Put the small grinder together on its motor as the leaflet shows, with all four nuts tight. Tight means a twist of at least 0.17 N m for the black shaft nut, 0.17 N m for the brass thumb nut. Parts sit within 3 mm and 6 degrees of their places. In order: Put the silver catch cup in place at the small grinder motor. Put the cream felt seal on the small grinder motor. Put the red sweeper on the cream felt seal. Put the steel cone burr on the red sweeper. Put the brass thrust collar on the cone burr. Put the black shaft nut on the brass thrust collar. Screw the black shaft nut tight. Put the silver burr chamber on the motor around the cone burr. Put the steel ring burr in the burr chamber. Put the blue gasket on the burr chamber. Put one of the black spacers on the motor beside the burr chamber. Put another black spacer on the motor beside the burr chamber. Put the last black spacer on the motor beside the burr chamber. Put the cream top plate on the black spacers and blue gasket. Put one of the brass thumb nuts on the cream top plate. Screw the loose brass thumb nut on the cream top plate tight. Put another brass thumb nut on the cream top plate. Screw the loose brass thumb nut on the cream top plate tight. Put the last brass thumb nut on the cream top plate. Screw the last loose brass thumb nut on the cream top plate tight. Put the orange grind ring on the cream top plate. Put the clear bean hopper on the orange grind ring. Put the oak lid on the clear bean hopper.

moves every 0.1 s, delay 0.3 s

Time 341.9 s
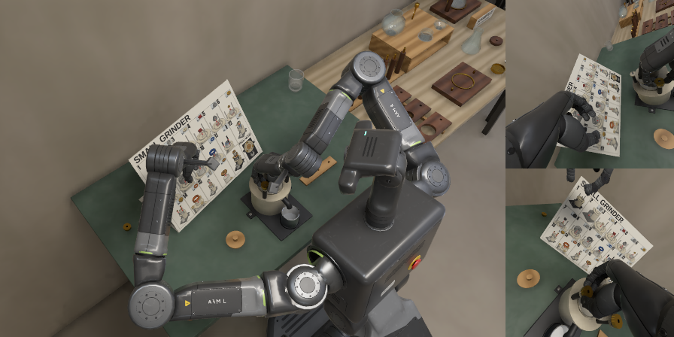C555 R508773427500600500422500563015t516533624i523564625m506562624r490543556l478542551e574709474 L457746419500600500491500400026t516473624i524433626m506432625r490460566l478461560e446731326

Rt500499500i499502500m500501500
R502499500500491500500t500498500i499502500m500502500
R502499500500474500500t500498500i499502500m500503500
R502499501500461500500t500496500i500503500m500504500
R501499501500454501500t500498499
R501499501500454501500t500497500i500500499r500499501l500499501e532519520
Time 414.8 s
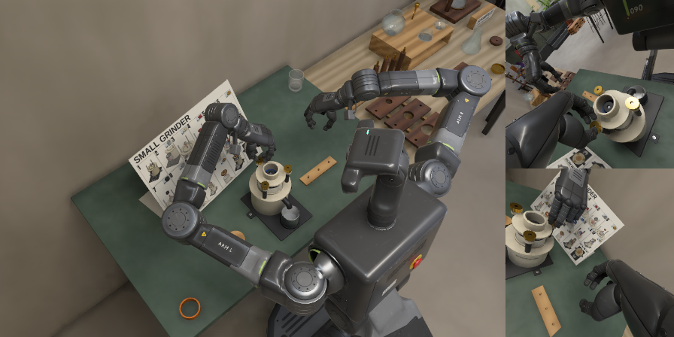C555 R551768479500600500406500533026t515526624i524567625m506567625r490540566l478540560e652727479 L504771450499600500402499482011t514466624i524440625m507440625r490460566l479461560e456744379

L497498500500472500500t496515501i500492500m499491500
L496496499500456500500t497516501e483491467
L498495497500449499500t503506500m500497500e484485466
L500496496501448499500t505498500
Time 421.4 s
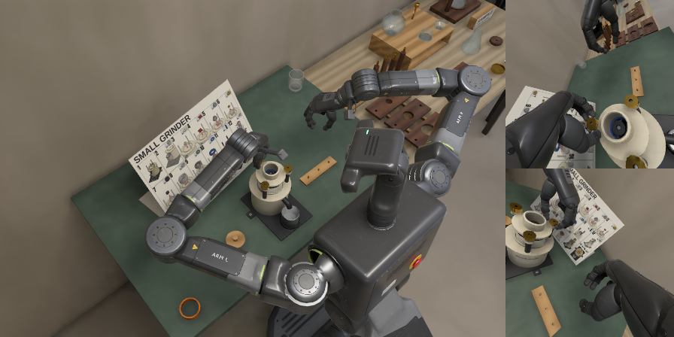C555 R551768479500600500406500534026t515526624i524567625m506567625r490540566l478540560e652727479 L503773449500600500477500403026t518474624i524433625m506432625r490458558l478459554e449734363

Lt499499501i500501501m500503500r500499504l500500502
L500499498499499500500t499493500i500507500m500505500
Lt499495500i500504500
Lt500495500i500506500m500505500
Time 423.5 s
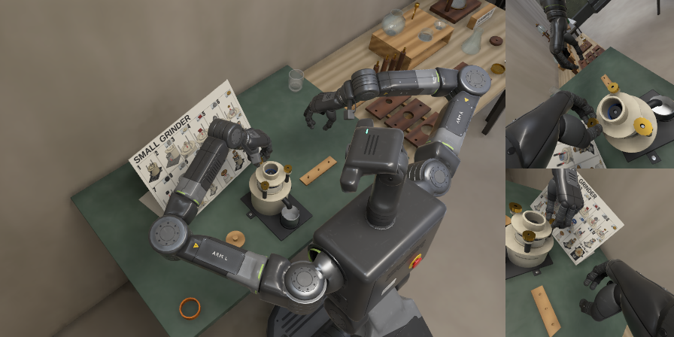C555 R551768479500600500406500533026t515526624i524567625m506567625r490540566l478540560e652727479 L503773450500600500424500434012t525466623i524438625m505441624r490459557l479460552e450741367

L501499498500515500500t492479492
L501499498500523500500m501507497e506504515
L501499499500526500500t493478491i498515495m501508496
L502499498500522500500t496476490i498517494m501508496
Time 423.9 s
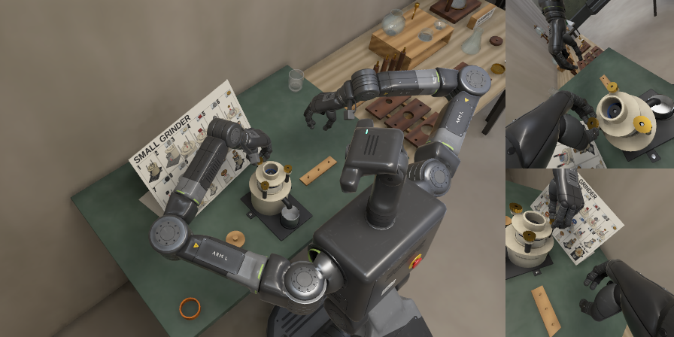C555 R551768479500600500406500533026t515526624i524567625m506567625r490540566l478540560e652727479 L503773449500600500422500438015t516468624i524437626m505440625r490458556l478459551e451741368

L502499496500513500500t504481493
Lt513484495i497515495m500507497
Lt513486496i497513496m500505498
Lt512487496
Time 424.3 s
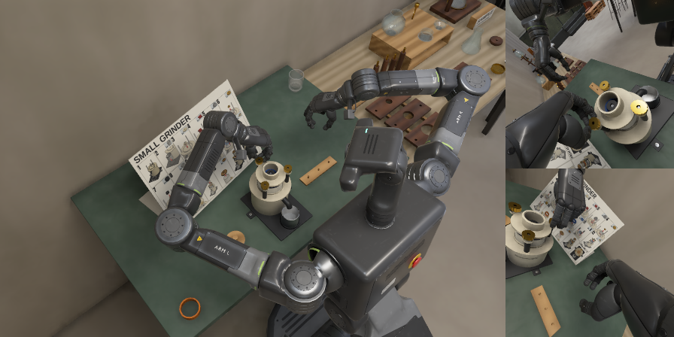C555 R551769480500600499406500534026t515526624i524567625m506567625r490540566l478540560e652728479 L503773451500600500407500463002t503458620i525438625m506445622r490457556l478459551e453743373

Lt512489497i497513496m500504498
Lt511495499i498509497m500500499r500501502l500501501
L501499494499500500500t509507502i499501499m500493501r500501504l501502506
Lt508514503i499495499m500488502r500502508l501502505
L501499494499497500500t509515503i499494499m501487502l500501504
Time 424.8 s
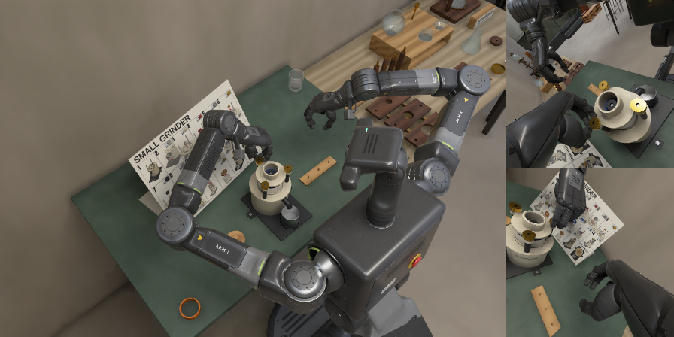C555 R551768479500600500406500533026t515526624i524567625m506567625r490540566l478539560e652727479 L503773451500600501406501465002t505458621i525437626m506445623r490457556l478459551e453743374

L500500495499479501500t512513503r500501505
L500500498500460501500t506506501m500497500l500500502e489487474
L500499499500449500500t502501500r500500502
L501498498501448500500t499498500i500501501m500501500
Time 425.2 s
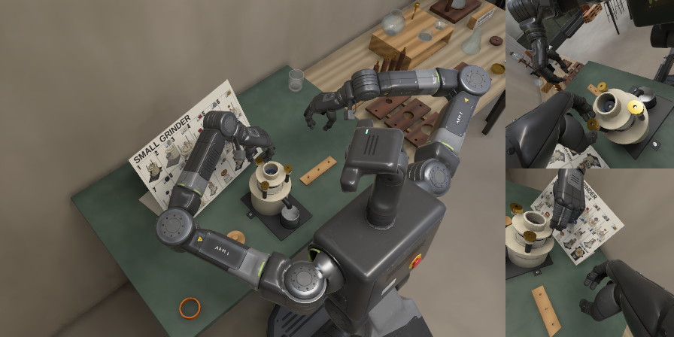C555 R551768479500600500406500533026t515526624i524567625m506567625r490540566l478540560e652727479 L503773449500600500408500462025t512473624i523433625m506432625r490459564l478461556e453743374

L501499498501449500500l500500502
L501499499501450500500t499499500
L501498499501460499500e502495505
L501498499501478499500
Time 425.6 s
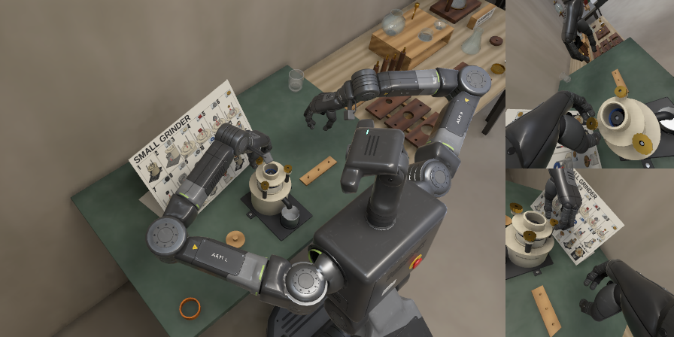C555 R551768479500600500406500533026t515526624i524567625m506567625r490540566l478539560e652727479 L503773449499600499443499418030t516476624i523431625m506431625r490460566l478461558e450737364

L500499499l501500500
hold
hold
Lt500498500i500504500m500502500
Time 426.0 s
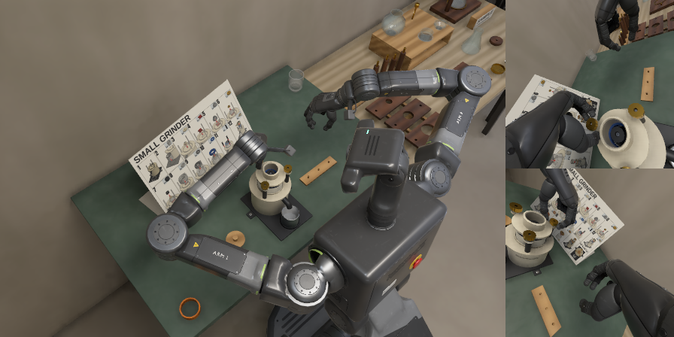C555 R551768479500600500406500534026t515526624i524567625m506567625r490540566l478539560e652728479 L503773449500600500492500400028t515475624i523432626m506432625r490460566l478461560e450734364

L501499498499499501500t500496500i500506500m500505500
Lt500496500i500506500
L500499499t500496500i500505499m500505500
Lt500496500i500501499m500499500
Lt500501500i500502500m500501500
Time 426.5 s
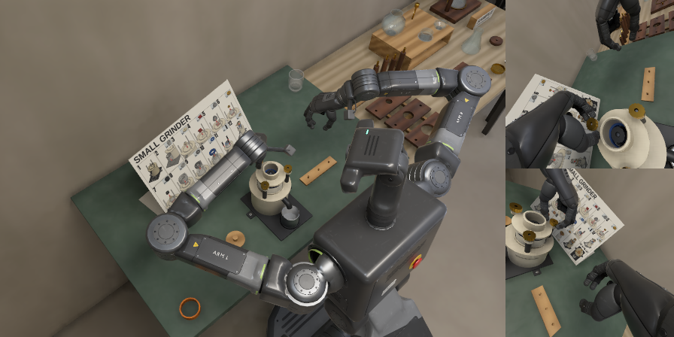C555 R551768479500600500406500533026t515526624i524567625m506567625r490540566l478539560e652727479 L503773449500600500492500400024t515473624i523435626m506434625r490460566l479461559e450733365

Lt501486496i499509498m499507497r500500499l500500499
L500499498501502500500t503472488i498517494m499516493r500500497l500500497
L500499498500514500500t504464482i497521491m499519490
L499499498500526499500t503467484i497518492m499517492r500500497l501500497
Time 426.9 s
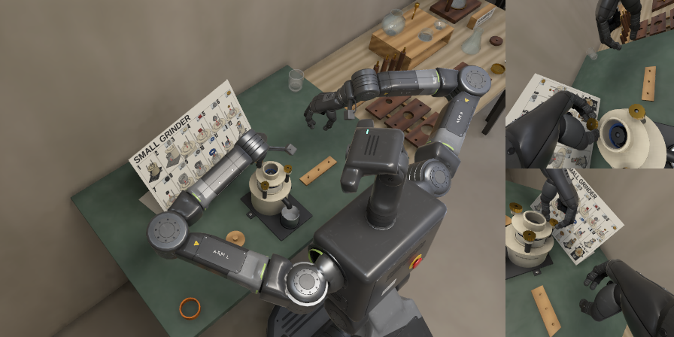C555 R551768479500600500406500533026t515526624i524567625m506567625r490540566l478540560e652727479 L503773449500600499493499400020t516471624i524437626m506435626r490460566l479461559e450733365

L499498499500533499500t502468486i496518493r500500497l501499498
L499498499501535499500t500470486m500515493l501499498
L499498499501535500500t498473489i495517494m501513495r500500497l500500498
L499498500501533500500t496477491i496513495m501511496l500500498
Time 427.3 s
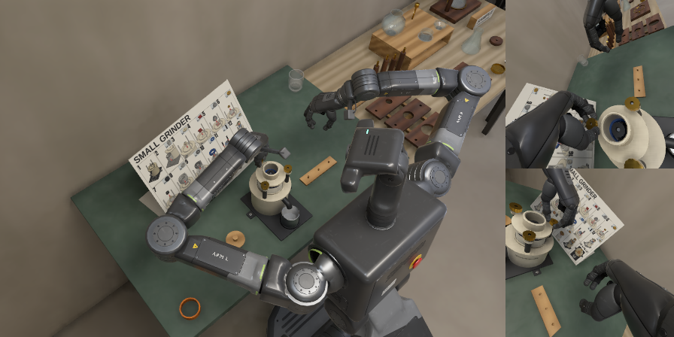C555 R551768479500600500406500533026t515526624i524567625m506567625r490540566l478540560e652727479 L503773449500600499471499404013t519467623i526439625m505438624r490460563l479461556e450735364

L499498499500522500500t493481493i497512496m500510497r500500497l500500498
Lt489484494i498511496m501508497l500499498
Lt487487496i498509497m501505498r500499498
Lt486490496i498508497m501504498l500499499
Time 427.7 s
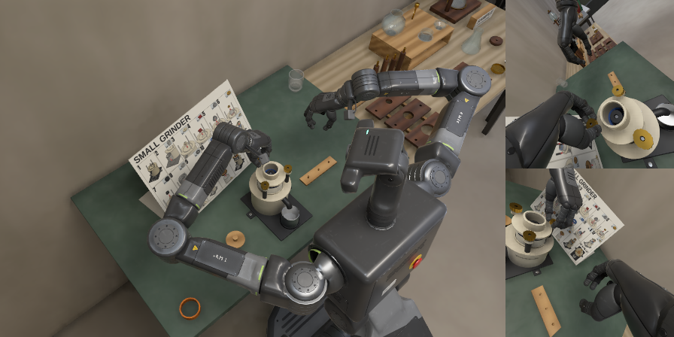C555 R551768479500600500406500534026t515526624i524567625m506567625r490540566l478539560e652727479 L503773449500600500433500426011t524466623i524440626m505439624r490460560l479460553e450740366

Lt487490496m501503498r499499499l500499499
L499499499500506500500t487491497i499507498r499499499
L499499499500515500500t487488496i499509497m501505498
L499499499500523500500t486481493i498513496m501509497r500499499
L500499498500526500500t492479492i498514495r500498499
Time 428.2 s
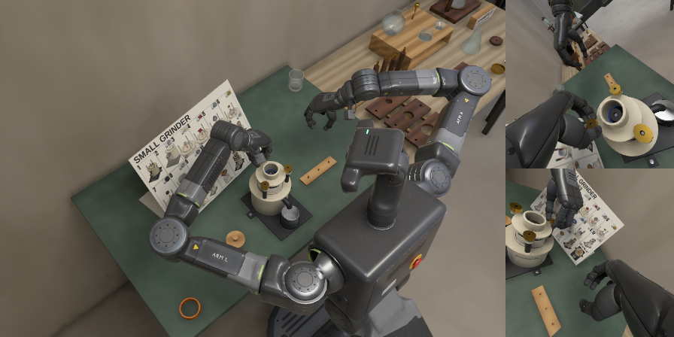C555 R551768479500600500406500534026t515526624i524567625m506567625r490540566l478539560e652727479 L503773449500600500430500428014t523467624i524439626m505438625r490459557l478459552e450741366

L501499498500522500500t494480492m501507497e506502514
L501499498500513500500t493482493i497514495m500506497
Lt503487496i497512496m500503499
Lt504489496i497511496m500501499
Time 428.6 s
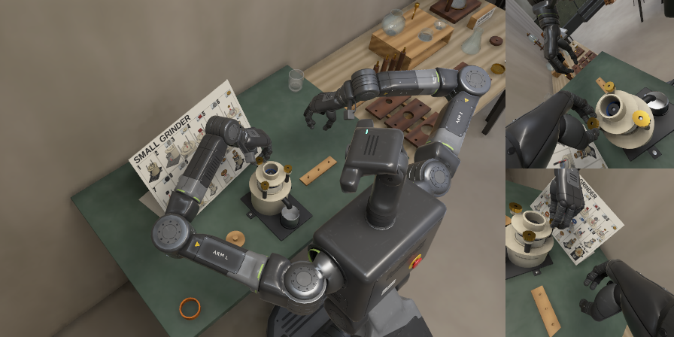C555 R551768479500600500406500533026t515526624i524567625m506567625r490540566l478539560e652727479 L503773450500600500415500447015t516469624i525437626m506439625r490458556l478458551e452744371

Lt505489497i498512496
L501499496t503492498i498510497m500502499
Lt501497499i500503499m500501500
Lt499500500i500499500m500501500
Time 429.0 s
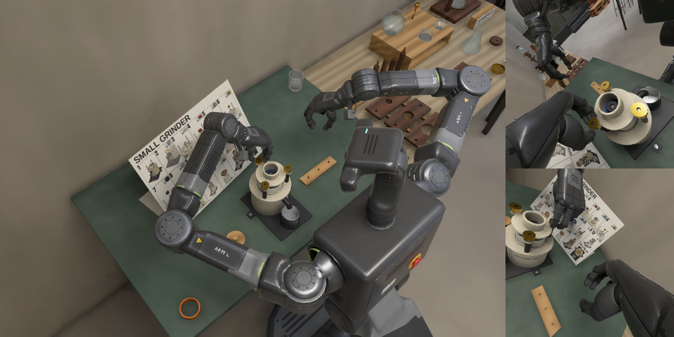C555 R551768479500600500406500534026t515526624i524567625m506567625r490540566l478539560e652728479 L503773450500600500410500457013t509467623i524437626m506440624r490457556l478458551e453743373

L501499496500499500500t500501500m500499500
L500497496t500501500i500498500m500499500
L499488495500500500500t501502500i500497500m500498500
L496477491t501503500i500496500m500497499
L489474477500504500500
L482480462500506500500t502502501i500497500m500498500r500501502l500501501
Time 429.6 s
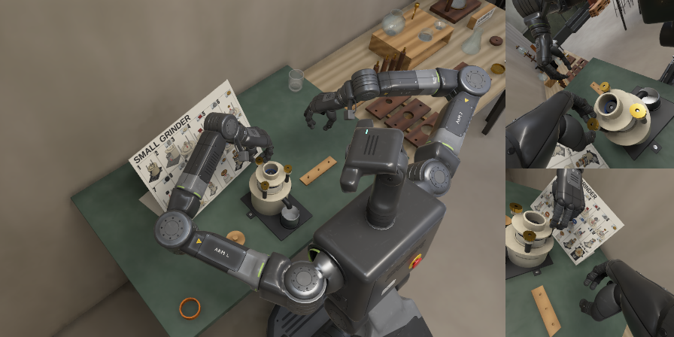C555 R551768479500600500406500533026t515526624i524567625m506567625r490540566l478540560e652728479 L503773450500600500410500457017t508469623i524436626m506438625r490457556l478458551e452743372

L477496452500508500500t504501501i499499500r500502505l501503503e486502461
L475509448499509500500t505501501i499501500m500499501r500501504l500502505e486508454
L475518448499510500500r500503504l500501503e489512454
L476520448499509500500t502501500i500501499r500502504l500500502e492514453
